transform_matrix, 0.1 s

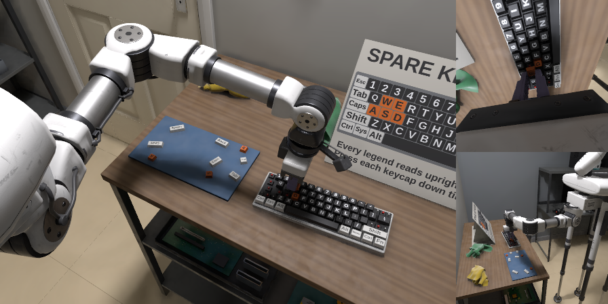R 636 -268 879, -1 8 -100, -100 -4 0, 15. Base. Camera 131 -406 1571, 56 34 -75, 46 -88 -5
matrix: 0.039 -0.999 -0.007 0.636 -0.996 -0.040 0.079 -0.268 -0.079 0.004 -0.997 0.879; gripper: 0.015
base: 0.000 0.000 0.000

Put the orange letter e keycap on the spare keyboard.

matrix: 0.041 -0.999 -0.004 0.638 -0.996 -0.041 0.074 -0.269 -0.074 0.001 -0.997 0.871; gripper: 0.012
